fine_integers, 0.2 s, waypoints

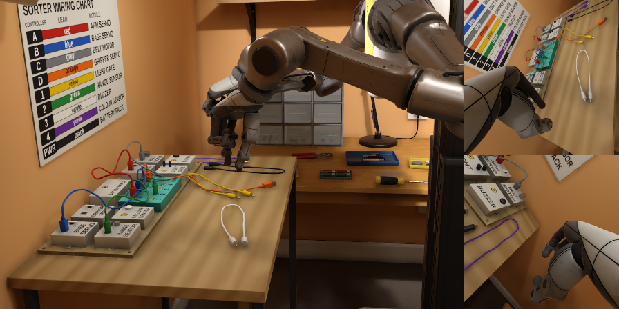R 578 -273 125, 9 -29 -95, 98 20 4, 22, tips 15 23 122, 17 77 124, 7 47 81, -11 44 71. L 400 519 223, 12 12 -99, -70 71 0, 10, tips 15 -32 134, 17 -69 135, 7 -47 80, -11 -43 71. Base. Camera 216 1546 545, 17 -94 -28, -99 -17 -4
57755,-27258,12489,18286,22152,-2383,2245,1519,2340,12248,1697,7707,12360,674,4705,8065,-1085,4354,7142,39971,51871,22327,-11325,27576,1017,1049,1543,-3163,13422,1655,-6939,13515,702,-4724,8015,-1061,-4341,7118,0,0,0

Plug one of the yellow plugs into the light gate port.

56259,-21582,11935,17549,24308,-1109,1740,1591,2683,12224,1795,7216,12368,673,4704,8055,-1083,4353,7150,39973,51872,22325,-11324,27571,1024,1026,1527,-3162,13420,1639,-6952,13511,696,-4732,8032,-1064,-4362,7099,1,-1,0
